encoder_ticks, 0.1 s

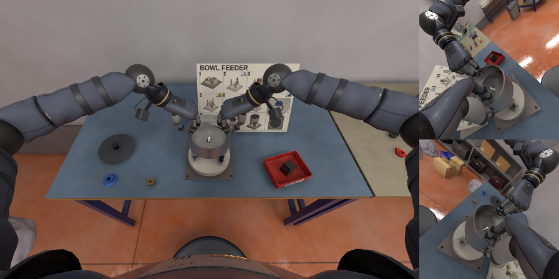R joints 77 40 -88 96 104 -56 -42, 501 -72 197, 0 0 -100, 0 100 0, 6, tips 15 35 124, 24 56 127, 6 56 125, -10 43 56, -22 42 51. L joints 72 40 -81 97 99 -60 -41, 500 75 198, 0 0 -100, -1 100 0, 6, tips 15 -36 124, 22 -56 127, 6 -57 126, -10 -43 55, -22 -42 51. Torso joints 799. Base. Head 0 55. Camera 123 0 679, 57 0 -82, 0 -100 0
2927,2504,1051,3141,3229,1413,1566,6,15,35,124,24,56,127,6,56,125,-10,43,56,-22,42,51,2870,2508,1130,3152,3178,1371,1587,6,15,-36,124,22,-56,127,6,-57,126,-10,-43,55,-22,-42,51,799,0,0,2048,2047,2673

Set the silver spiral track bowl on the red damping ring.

2947,2520,1067,3166,3234,1401,1600,32,15,19,124,24,76,125,6,72,125,-10,42,60,-22,41,54,2889,2540,1145,3189,3182,1357,1625,32,15,-20,124,22,-74,125,6,-75,125,-10,-42,60,-22,-41,54,799,0,0,2048,2047,2673
